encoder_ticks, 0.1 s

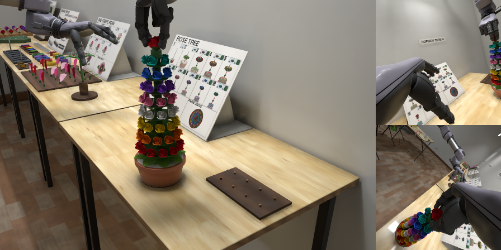R joints 28 22 68 56 -108 -102, 482 -361 343, -1 0 -100, -21 98 0, 29, tips 15 22 125, 22 65 126, 5 66 126, -11 40 62, -27 38 56. L joints 2 -5 78 74 -41 -68, 496 34 257, 31 -59 -75, -76 32 -56, 96, tips 15 12 123, 26 -105 124, 5 -106 125, -16 -106 122, -40 -102 103. Torso joints 727. Base. Camera 118 -1032 468, 52 76 -39, 83 -56 0
2371,2303,2816,2687,814,887,29,15,22,125,22,65,126,5,66,126,-11,40,62,-27,38,56,2065,1987,2931,2892,1581,1273,96,15,12,123,26,-105,124,5,-106,125,-16,-106,122,-40,-102,103,727,0,0,2048

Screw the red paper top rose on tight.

2351,2315,2843,2710,845,943,14,16,29,124,22,61,125,5,62,124,-11,40,59,-27,38,54,2065,1986,2931,2892,1581,1273,96,15,12,123,26,-105,124,5,-106,125,-16,-106,122,-40,-102,103,727,0,0,2048
